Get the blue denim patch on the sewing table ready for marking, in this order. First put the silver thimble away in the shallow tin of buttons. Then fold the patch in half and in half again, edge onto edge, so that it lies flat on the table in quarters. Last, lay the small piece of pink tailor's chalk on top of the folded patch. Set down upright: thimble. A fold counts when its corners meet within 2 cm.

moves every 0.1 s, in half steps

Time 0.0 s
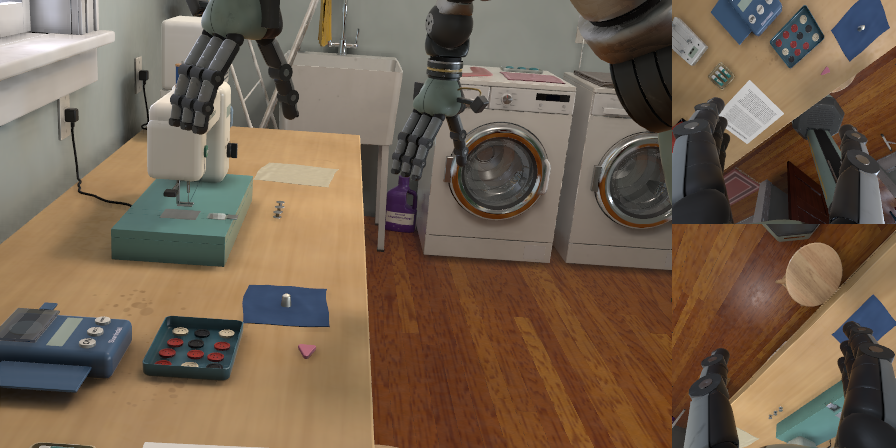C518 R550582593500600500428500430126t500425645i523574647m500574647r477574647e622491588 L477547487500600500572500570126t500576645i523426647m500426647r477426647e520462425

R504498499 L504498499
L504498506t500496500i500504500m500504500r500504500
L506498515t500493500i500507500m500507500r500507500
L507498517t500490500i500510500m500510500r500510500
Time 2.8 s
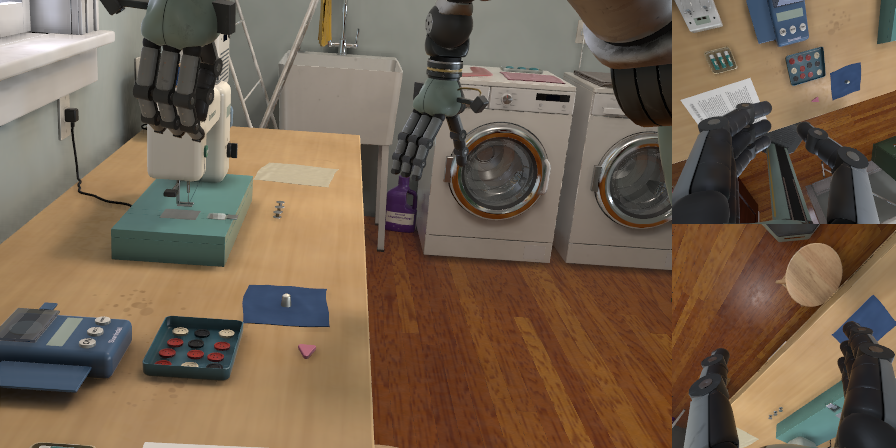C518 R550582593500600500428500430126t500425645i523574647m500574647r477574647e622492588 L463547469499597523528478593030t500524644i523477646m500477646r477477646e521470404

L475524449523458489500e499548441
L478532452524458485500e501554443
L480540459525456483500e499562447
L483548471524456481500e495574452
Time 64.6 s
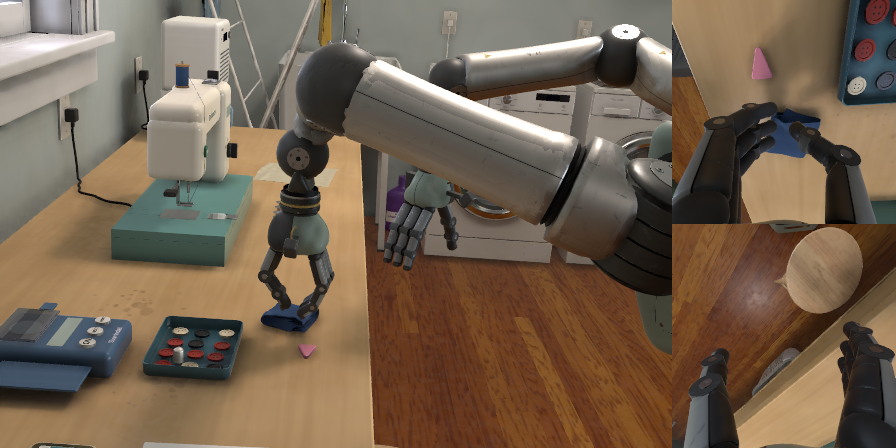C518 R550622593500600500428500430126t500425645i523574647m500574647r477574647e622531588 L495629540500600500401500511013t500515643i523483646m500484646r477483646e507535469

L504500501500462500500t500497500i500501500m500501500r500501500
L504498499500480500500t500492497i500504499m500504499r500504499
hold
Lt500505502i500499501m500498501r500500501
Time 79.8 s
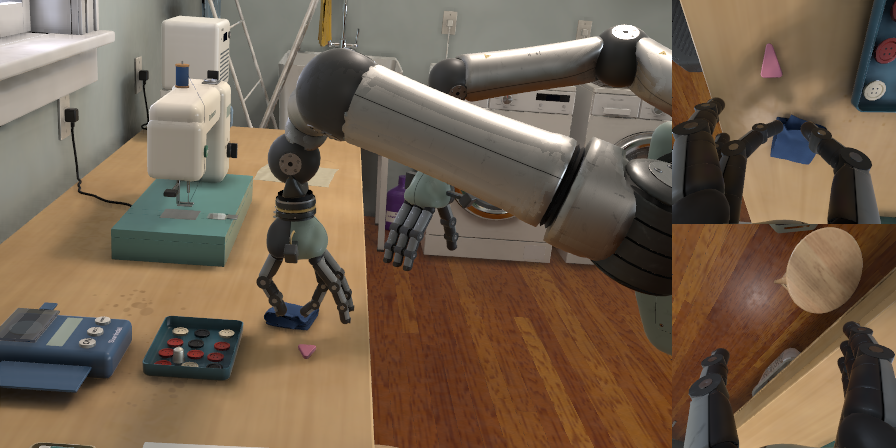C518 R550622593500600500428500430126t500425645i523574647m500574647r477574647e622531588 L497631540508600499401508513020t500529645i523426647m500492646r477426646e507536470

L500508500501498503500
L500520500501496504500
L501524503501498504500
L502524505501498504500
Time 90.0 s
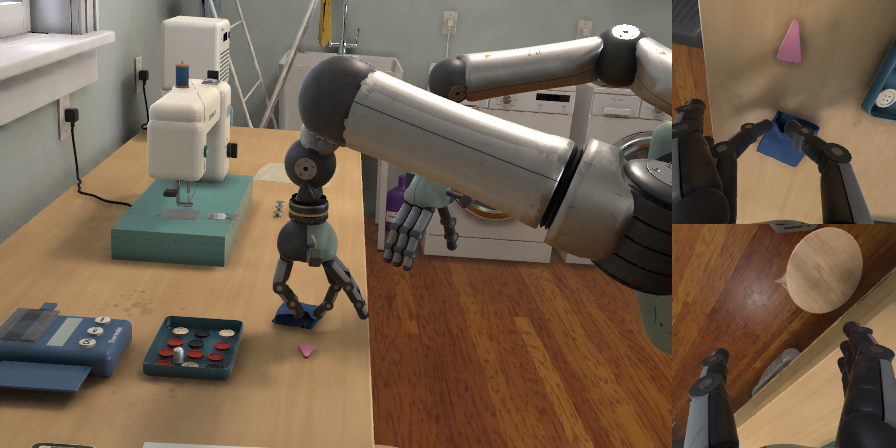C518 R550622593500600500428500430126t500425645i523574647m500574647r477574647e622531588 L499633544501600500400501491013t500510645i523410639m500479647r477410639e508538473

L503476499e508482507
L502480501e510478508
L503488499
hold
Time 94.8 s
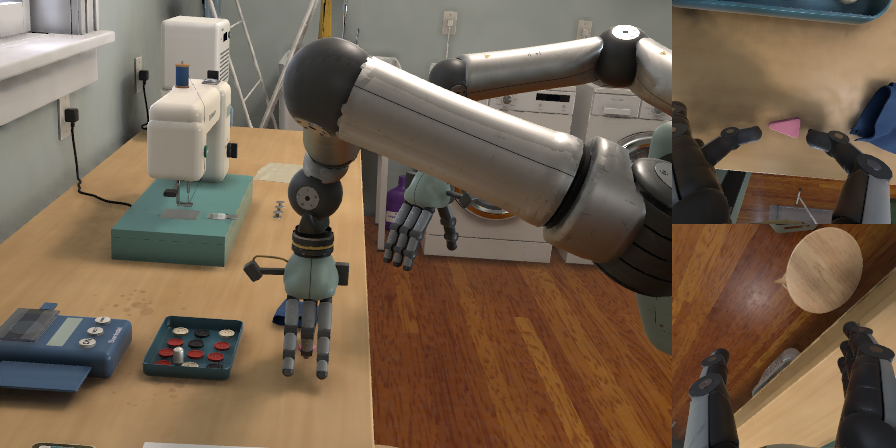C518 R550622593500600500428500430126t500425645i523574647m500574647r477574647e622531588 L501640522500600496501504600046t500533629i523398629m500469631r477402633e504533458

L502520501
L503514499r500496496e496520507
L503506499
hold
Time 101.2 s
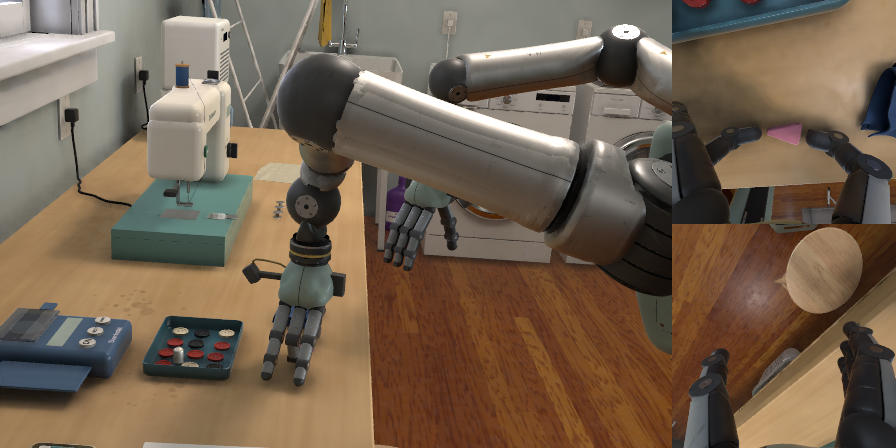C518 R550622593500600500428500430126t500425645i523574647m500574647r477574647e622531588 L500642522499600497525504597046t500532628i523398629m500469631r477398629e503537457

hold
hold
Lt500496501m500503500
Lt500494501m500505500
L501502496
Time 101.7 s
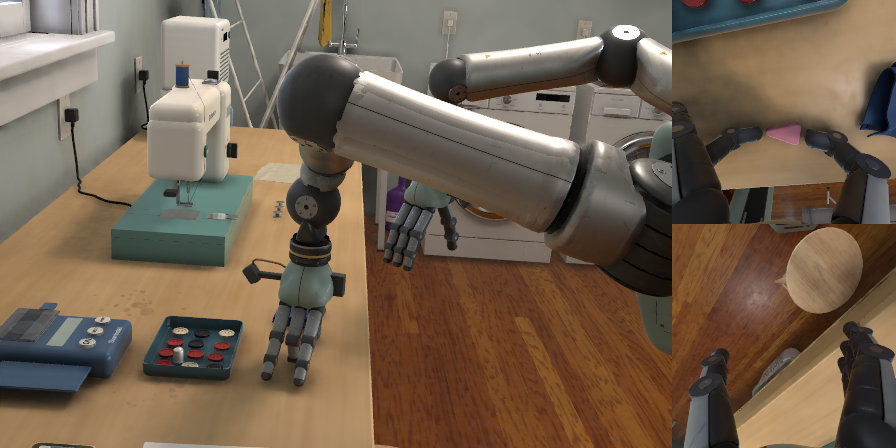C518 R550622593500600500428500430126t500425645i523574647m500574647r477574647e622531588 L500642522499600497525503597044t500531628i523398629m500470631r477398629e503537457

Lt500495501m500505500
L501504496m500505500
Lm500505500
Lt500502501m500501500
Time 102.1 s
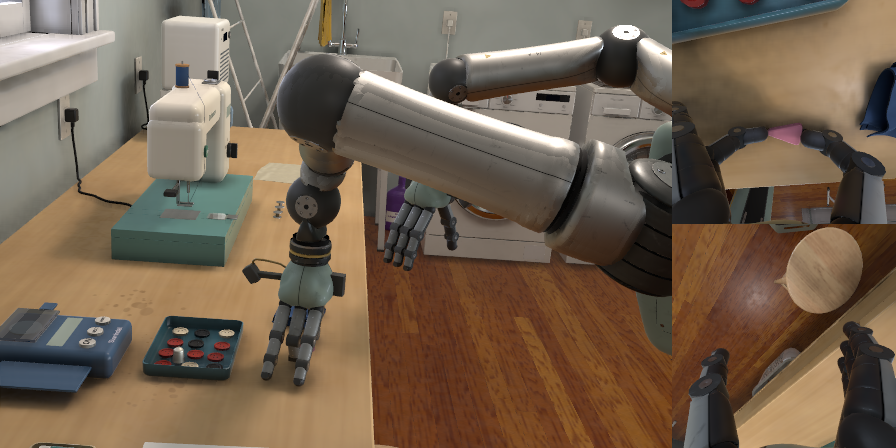C518 R550622593500600500428500430126t500425645i523574647m500574647r477574647e622531588 L500642522499600497525503597033t500527628i523398629m500476631r477398629e503537457

L501502496t500501500i500501501m500503498r500502502
Lt500498499i500505504m500506497r500506505
Li500508506m500505498
Lt500496500m500505499r500506505
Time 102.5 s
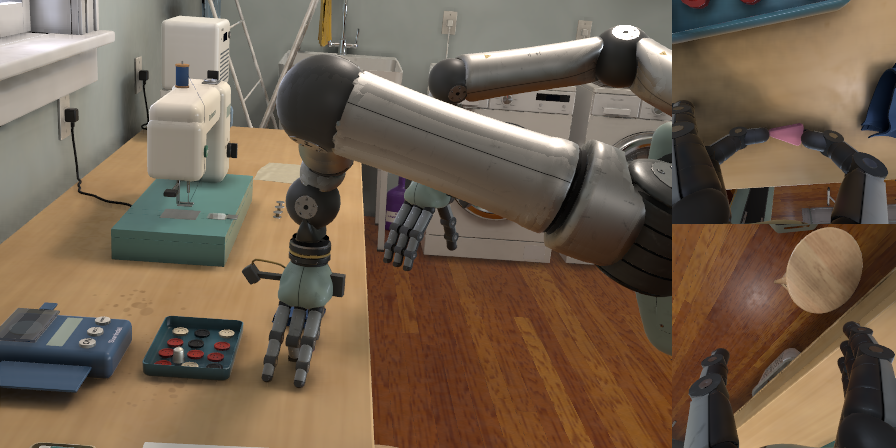C518 R550622593500600500428500430126t500425645i523574647m500574647r477574647e622531588 L499642522499600496525504597032t500527628i523403633m500477630r477402633e503537457

L503502497i500506505m500505499r500506505
Li500507505r500506505
Lm500506498r500507505
L503504499i500507505
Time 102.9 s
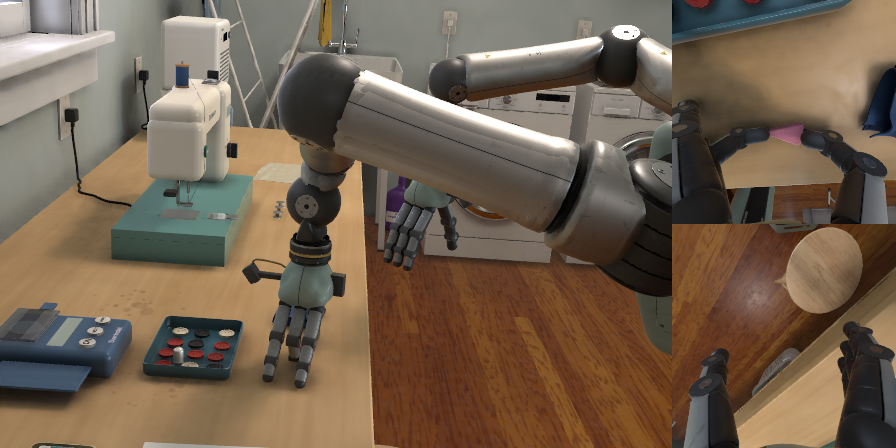C518 R550622593500600500428500430126t500425645i523574647m500574647r477574647e622531588 L499642521499600496525505597032t500527628i523406636m500477630r477406637e503537457

L502498501
hold
L502498501t500495499i500506504r500506504
L504494501
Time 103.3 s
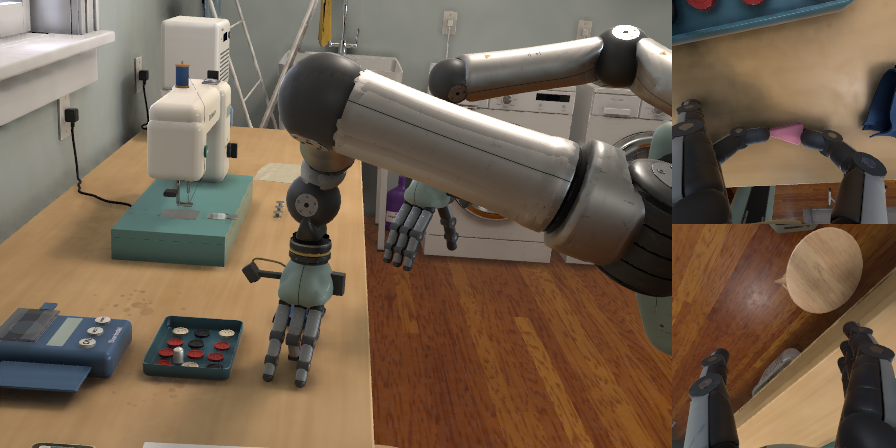C518 R550622593500600500428500430126t500425645i523574647m500574647r477574647e622531588 L499641521499600495525505597031t500526629i523409638m500478630r477409638e503536458

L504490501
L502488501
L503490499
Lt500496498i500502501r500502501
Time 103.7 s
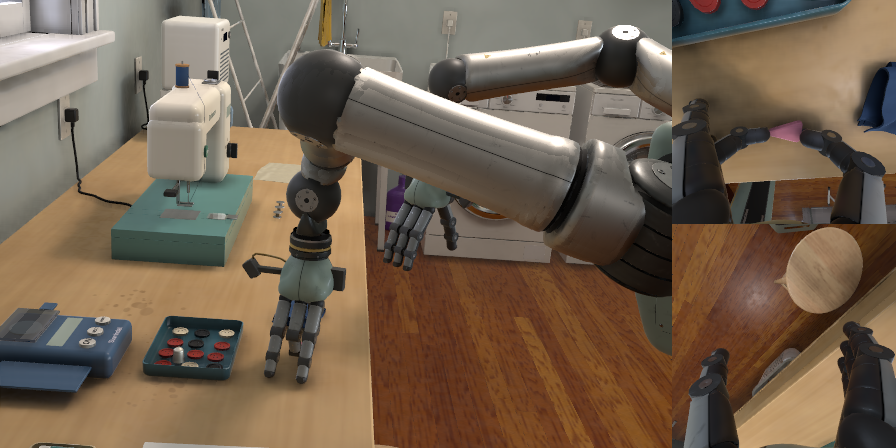C518 R550622593500600500428500430126t500425645i523574647m500574647r477574647e622531588 L499640522499600496525504597030t500526629i523413641m500478630r477413641e503536457

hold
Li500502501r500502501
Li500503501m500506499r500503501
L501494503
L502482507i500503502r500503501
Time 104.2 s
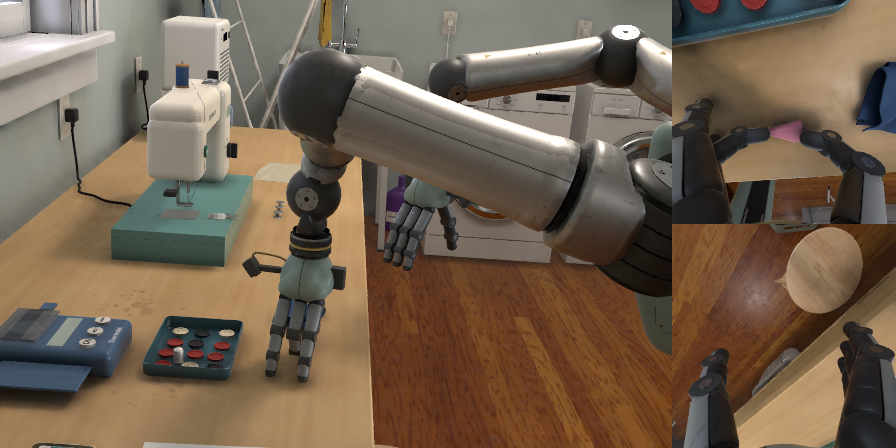C518 R550622593500600500428500430126t500425645i523574647m500574647r477574647e622531588 L499639522499600496525504597030t500526629i523417643m500478631r477417643e503535457

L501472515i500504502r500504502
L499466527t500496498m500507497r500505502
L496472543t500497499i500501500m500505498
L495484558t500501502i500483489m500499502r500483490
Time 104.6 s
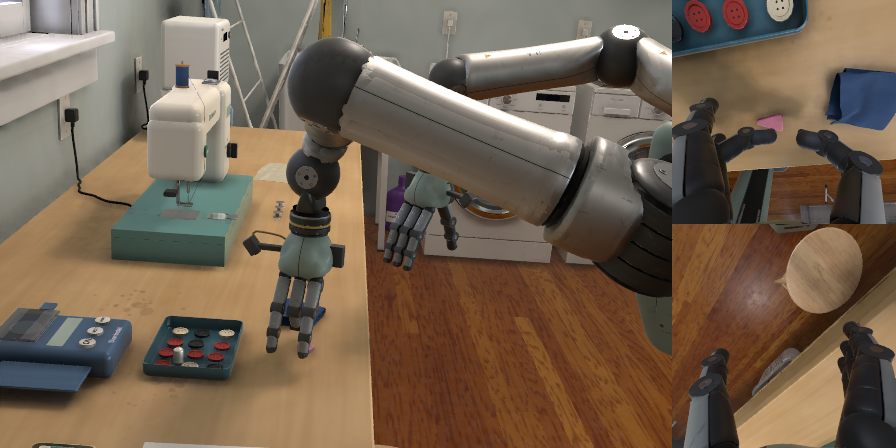C518 R550622593500600500428500430126t500425645i523574647m500574647r477574647e622531588 L499633529499600496525504597019t500522627i523420644m500485628r477421645e505533462

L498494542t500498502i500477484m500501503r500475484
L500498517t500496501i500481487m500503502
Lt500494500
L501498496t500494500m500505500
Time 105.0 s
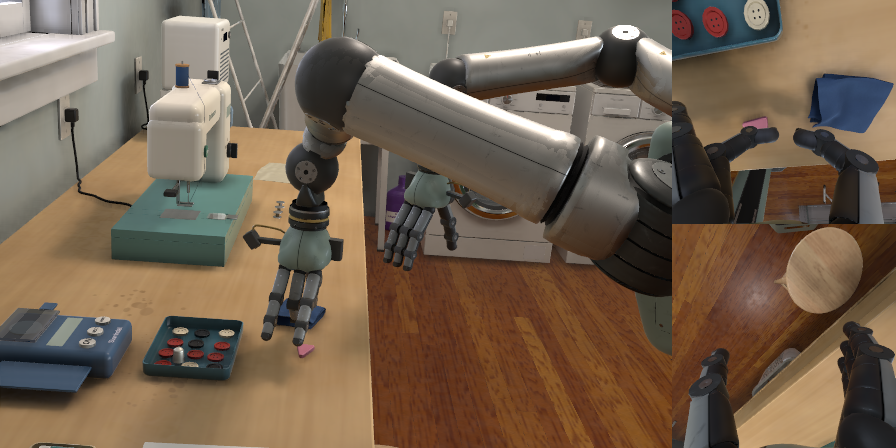C518 R550622593500600500428500430126t500425645i523574647m500574647r477574647e622531588 L498633533499600496525504597013t500518629i523397629m500487631r477398630e507533467

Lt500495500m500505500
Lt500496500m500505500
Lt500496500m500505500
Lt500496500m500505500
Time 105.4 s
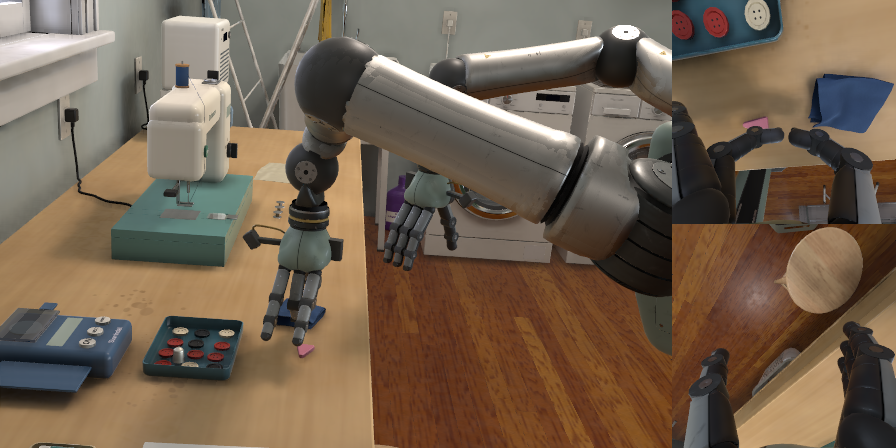C518 R550622593500600500428500430126t500425645i523574647m500574647r477574647e622531588 L498633533499600496525504597002t500513629i523397629m500493631r477397629e507533467

L503498497t500501500m500494500
L504498489500496500500t500506500m500489500
L504500482498494499500t500510500m500486500
L505500480497494501500t500511500m500487500
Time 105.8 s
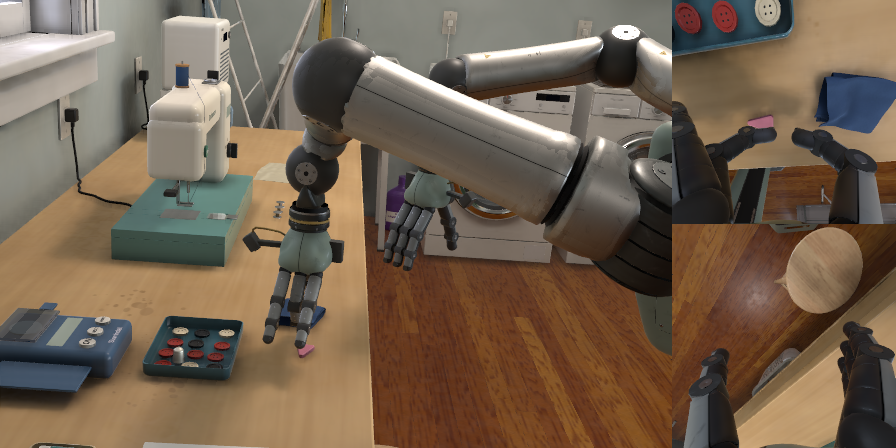C518 R550622593500600500428500430126t500425645i523574647m500574647r477574647e622531588 L499633532499600495523505597015t500517629i523397629m500485631r477397629e506533465

L505500480497494501500t500512500m500488500
L505500480498494499500t500512501m500489500
L505502480498494499500
L505502480497494501500t500505501
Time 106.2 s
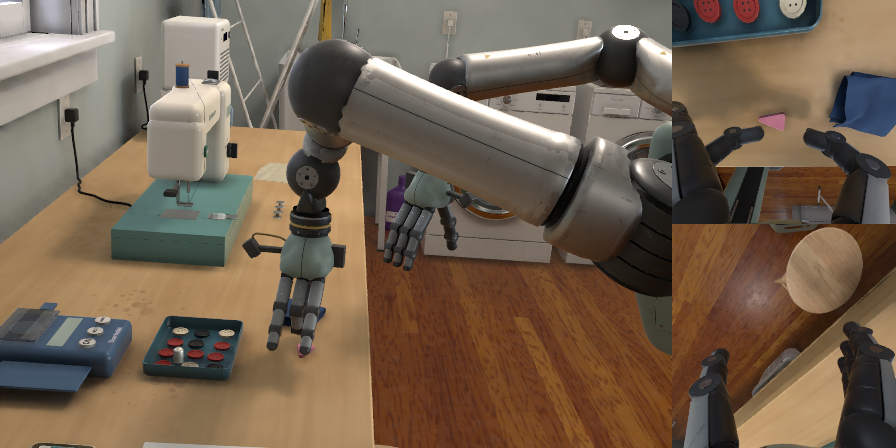C518 R550622593500600500428500430126t500425645i523574647m500574647r477574647e622531588 L499634527499600494518506598041t500530630i523397629m500471631r477397629e505533462

L504504482497494501500
L504506482497494501500t500501499
L503510484t500500499
L505514487500498500500
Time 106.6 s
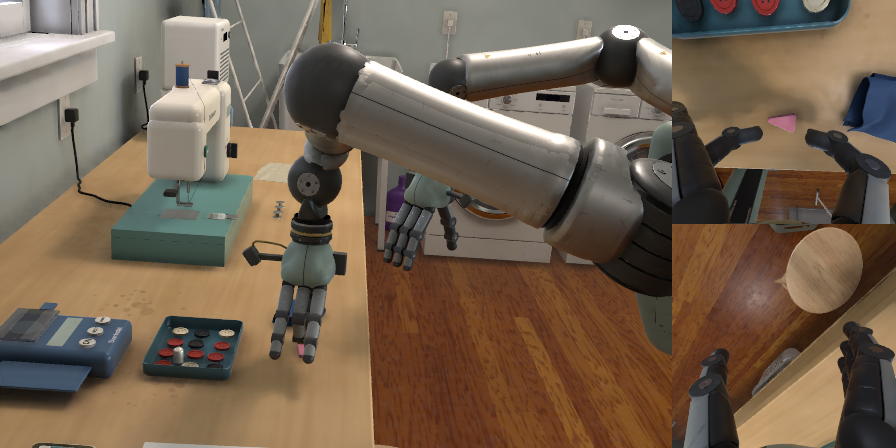C518 R550622593500600500428500430126t500425645i523574647m500574647r477574647e622531588 L500636523499600492514508599044t500532629i523397629m500470631r477397629e505534460

L503512491
hold
L503500499
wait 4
L502496501
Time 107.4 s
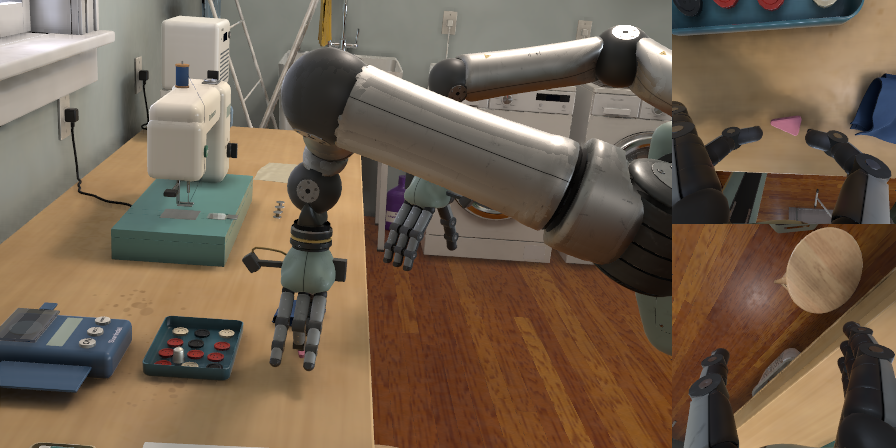C518 R550622593500600500428500430126t500425645i523574647m500574647r477574647e622531588 L500637522499600492514508599044t500532629i523397629m500470631r477397629e504535459

hold
hold
L502498501
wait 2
L503504499500504500500t500501500m500499500
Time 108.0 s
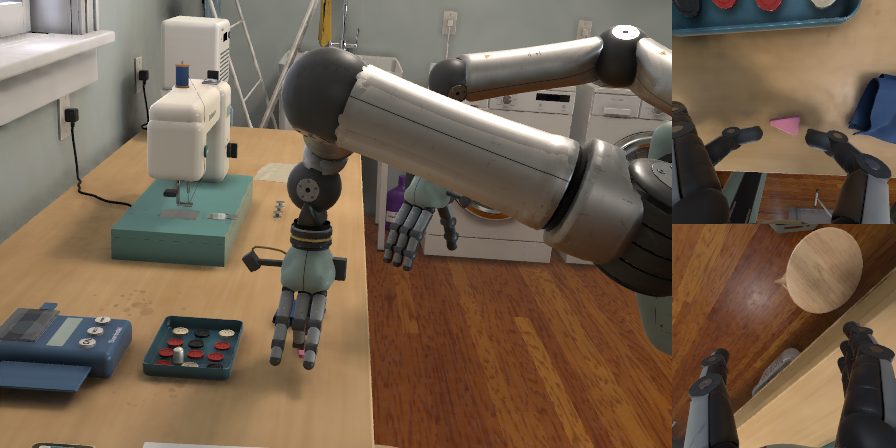C518 R550622593500600500428500430126t500425645i523574647m500574647r477574647e622531588 L500637523499600492514508599044t500532629i523397629m500470631r477397629e504535460

L503510499500508500500
L503514499500508500500
L503514499
L503512499
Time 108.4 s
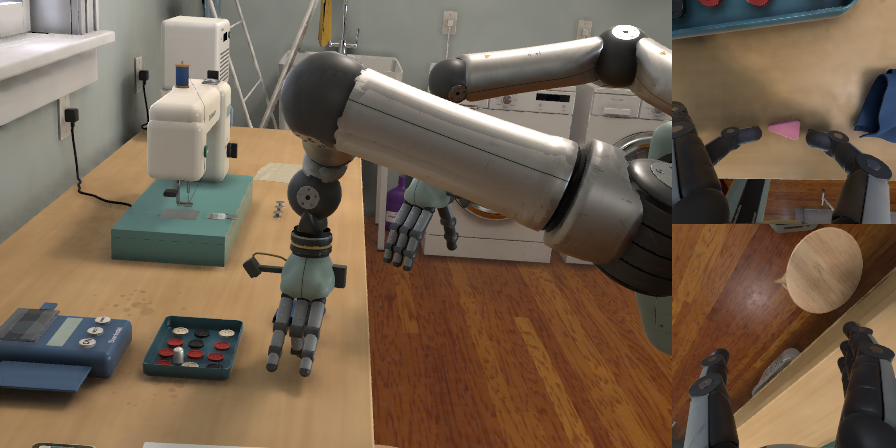C518 R550622593500600500428500430126t500425645i523574647m500574647r477574647e622531588 L500640523499600492519508598046t500532629i523397629m500469631r477397629e504537460

L503510499
L503506499
hold
hold
Lt500496501m500503500
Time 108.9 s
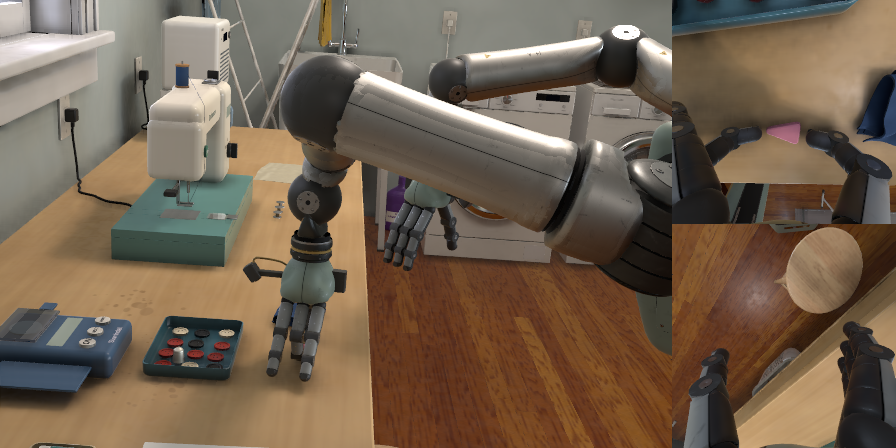C518 R550622593500600500428500430126t500425645i523574647m500574647r477574647e622531588 L500641523499600493519507598045t500532628i523397629m500469631r477397629e504537460

L501500498t500494501m500505500
Lm500505500
Lt500495500m500505500
Lm500505500
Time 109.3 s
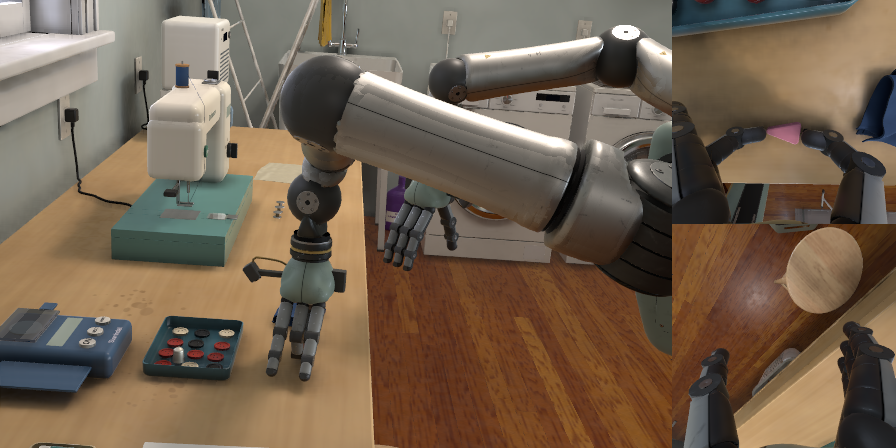C518 R550622593500600500428500430126t500425645i523574647m500574647r477574647e622531588 L500641523499600493519507598036t500527629i523397629m500474631r477397629e504537460

L501500498t500497500m500505500
Lt500502500m500501499
Lt500500499i500502502m500503498r500502502
Li500505504r500505504
Lt500498500i500506505m500504499r500506505
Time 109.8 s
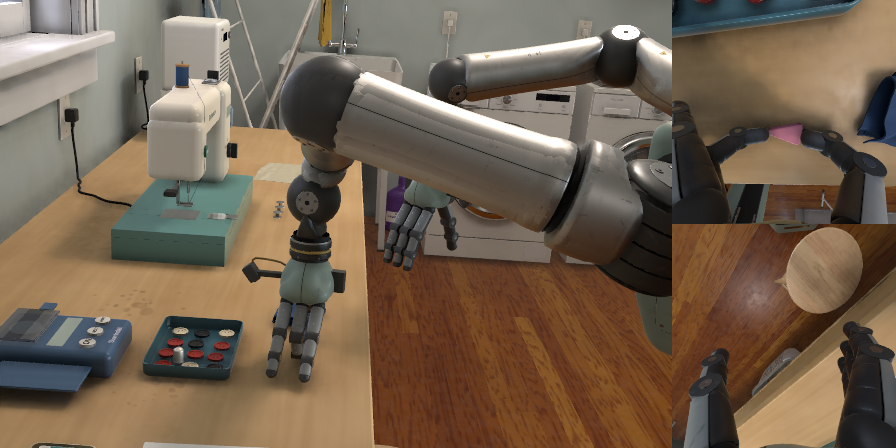C518 R550622593500600500428500430126t500425645i523574647m500574647r477574647e622531588 L500642523499600492518508598032t500527628i523401632m500477630r477401632e504537461

hold
Li500505504r500506504
Li500505504r500505504
L503498499r500505504
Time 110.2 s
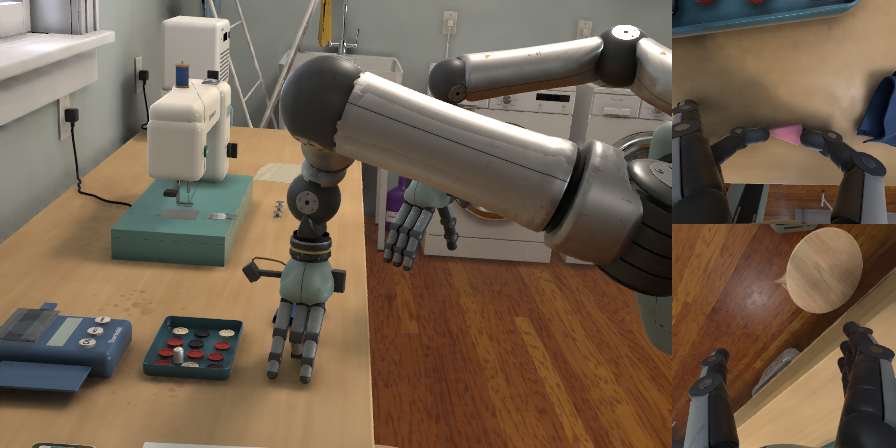C518 R550622593500600500428500430126t500425645i523574647m500574647r477574647e622531588 L500641523499600492518508598031t500526629i523406637m500477630r477406637e504537461

L503494499i500501501m500504499r500504503
L503492499t500498499r500501500
L503490499t500497499i500498499r500499499
L503490499r500501500
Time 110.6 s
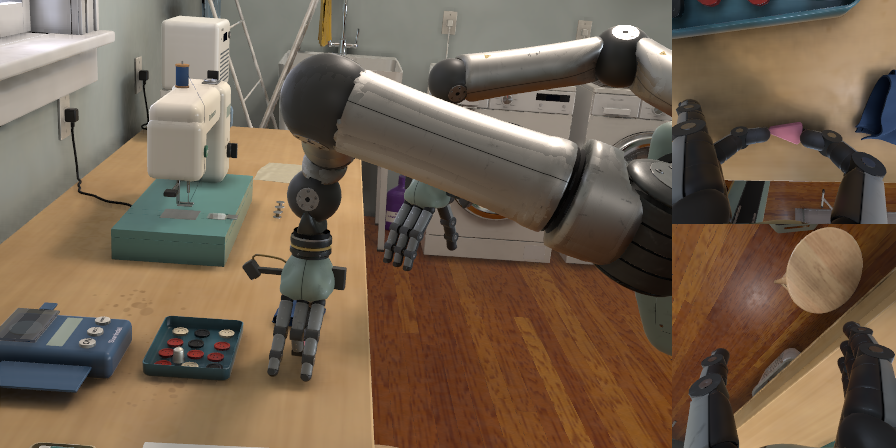C518 R550622593500600500428500430126t500425645i523574647m500574647r477574647e622531588 L500640523499600492518508598030t500526629i523406637m500478630r477408638e504537460

hold
hold
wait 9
L501490504
L501482511
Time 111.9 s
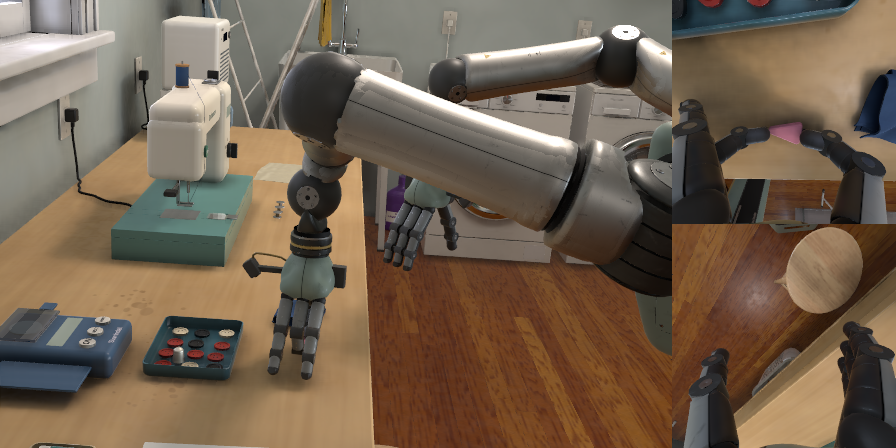C518 R550622593500600500428500430126t500425645i523574647m500574647r477574647e622531588 L500639523499600492518508598030t500526629i523407637m500478631r477411639e504536460

L500476517
L500474523
L498480537
L496490547
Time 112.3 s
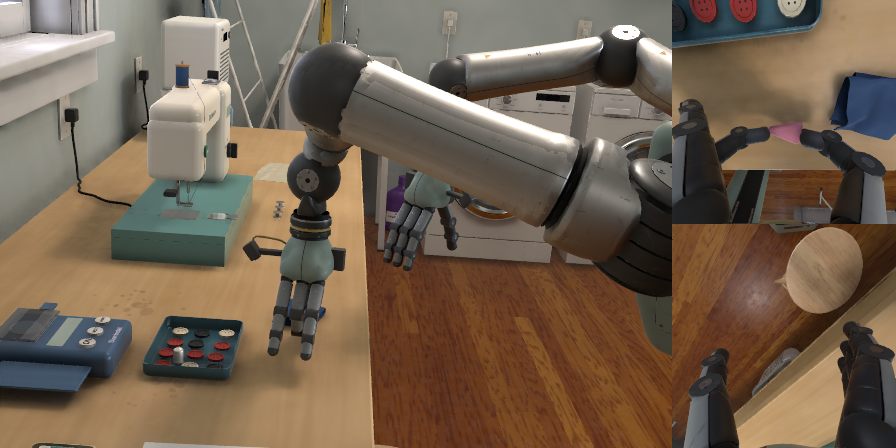C518 R550622593500600500428500430126t500425645i523574647m500574647r477574647e622531588 L499635529499600493518508598030t500526629i523407637m500478631r477411639e506534465

L494496555
L495496558
L496498556
L495498558
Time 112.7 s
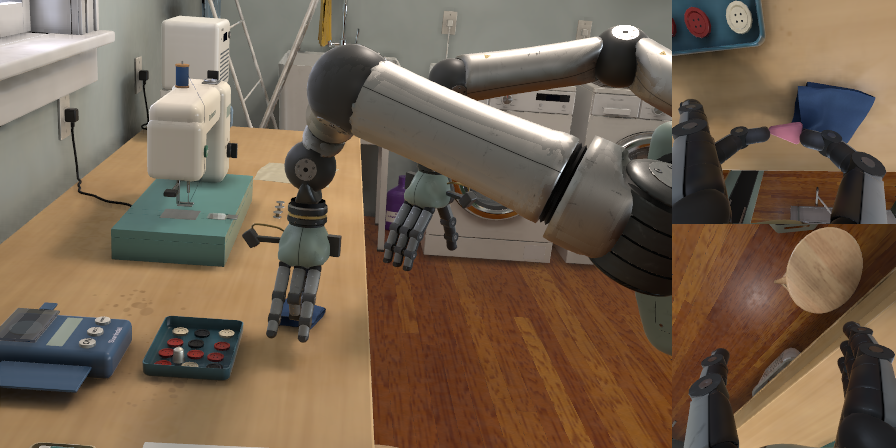C518 R550622593500600500428500430126t500425645i523574647m500574647r477574647e622531588 L497634541499600492518508598030t500526629i523407637m500478631r477411639e511536478

L496498556
L496500549
L496508535
L499518523
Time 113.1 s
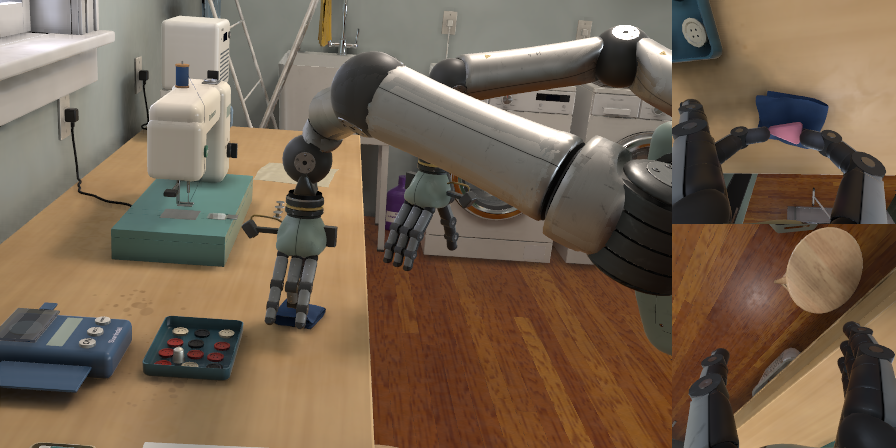C518 R550622593500600500428500430126t500425645i523574647m500574647r477574647e622531588 L496635552499600492519508598030t500526629i523407637m500478631r477411639e517539489

L501520511
L501514503
hold
L501502496
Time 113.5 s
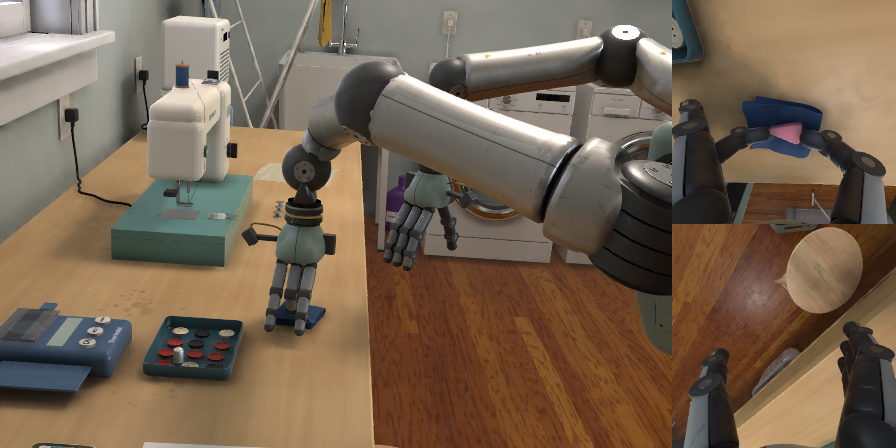C518 R550622593500600500428500430126t500425645i523574647m500574647r477574647e622531588 L496639554499600492519508598030t500526629i523407637m500478631r477411639e518541491

hold
hold
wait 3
L501498496
hold
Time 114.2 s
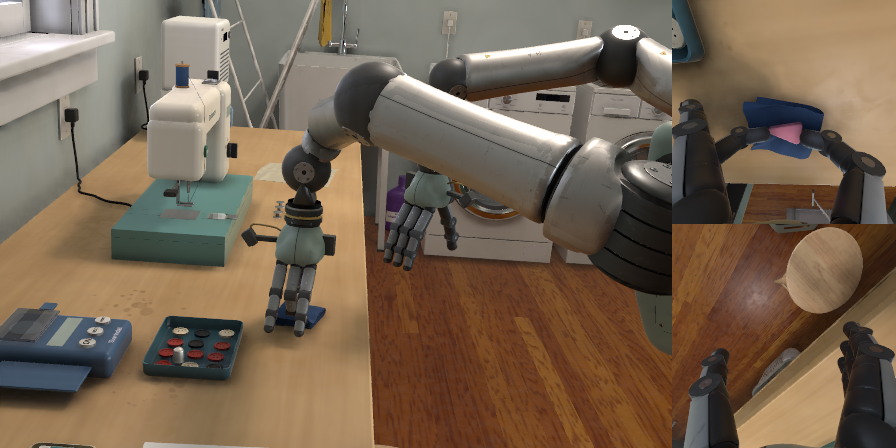C518 R550622593500600500428500430126t500425645i523574647m500574647r477574647e622531588 L496639553499600492519508598030t500526629i523407637m500478631r477411639e518542491

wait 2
Lt500499500i500497498
L503500499t500501500i500496497m500499499r500494496
Lt500504501i500493494m500495500r500489492
L503498497t500505500i500492493m500493500r500488491
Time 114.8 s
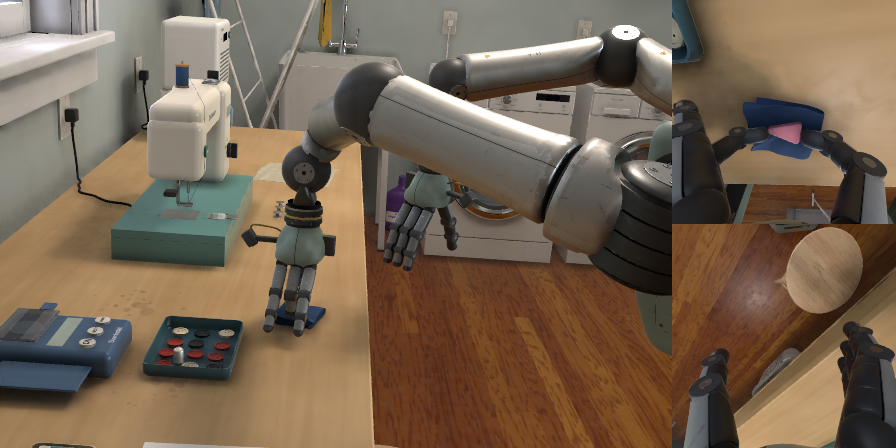C518 R550622593500600500428500430126t500425645i523574647m500574647r477574647e622531588 L496639553499600492519508598035t500528629i523403634m500475630r477403634e518542491

L503496497
L501494498i500496496m500497500
L501492498t500501500i500496496
L503490499
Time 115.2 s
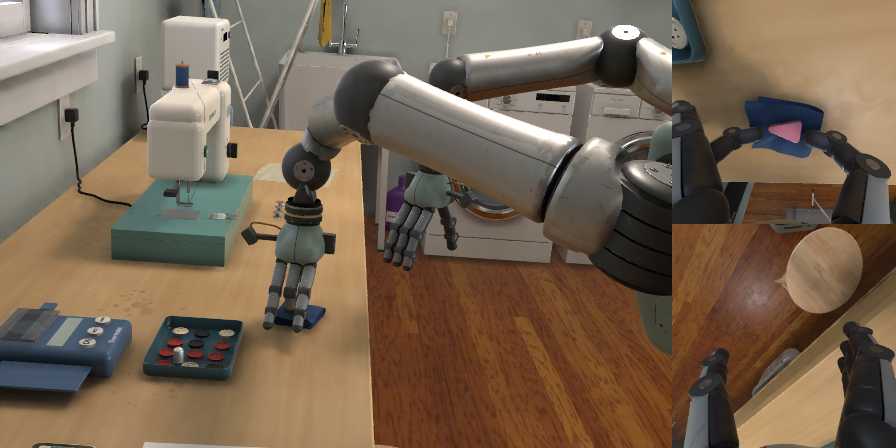C518 R550622593500600500428500430126t500425645i523574647m500574647r477574647e622531588 L496638553499600492519508598042t500531629i523401632m500471630r477398629e518541491

L503480499i500498498
L503466497502500501500
L504448495504500499500
L508432490504500499500
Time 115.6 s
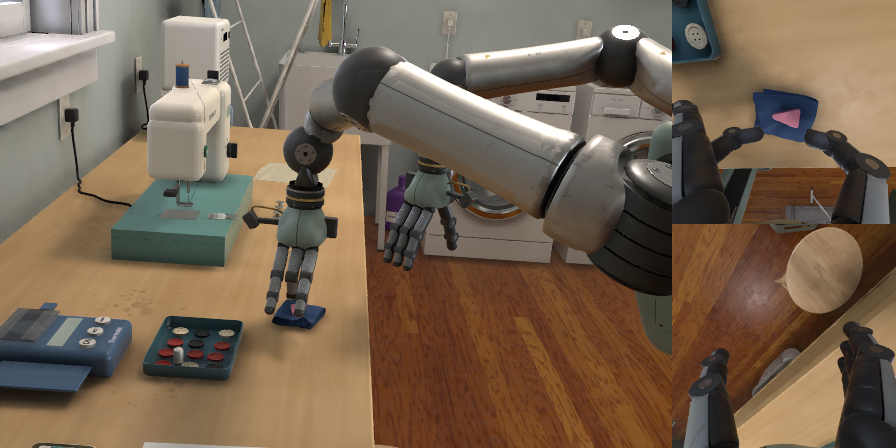C518 R550622593500600500428500430126t500425645i523574647m500574647r477574647e622531588 L496630553499600494519506598042t500531629i523403634m500471630r477398629e517537488

L519422477504500499500i500495495e495444460
L530418462504500499500e493430440
L537422449505500498500e489440435
L538434450505500498500e492450436
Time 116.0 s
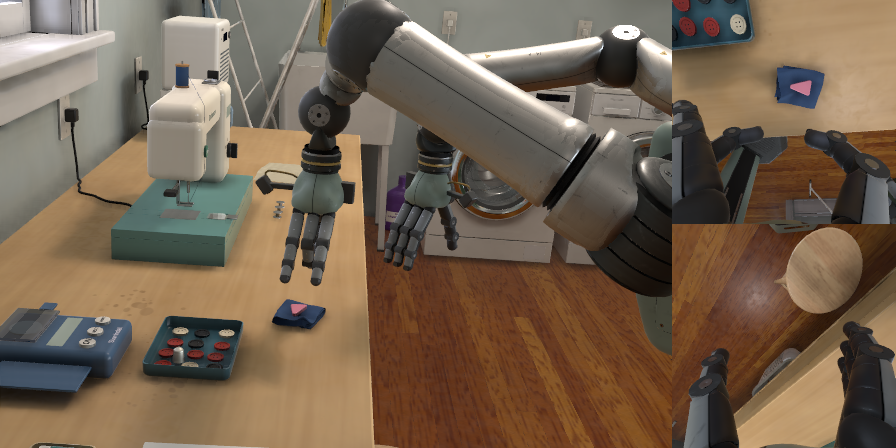C518 R550622593500600500428500430126t500425645i523574647m500574647r477574647e622531588 L502613545499600499519501598042t500531629i523402633m500471630r477398629e515523475

L533450459e501456449
L526464467503500499500e501470466
L517480482
hold
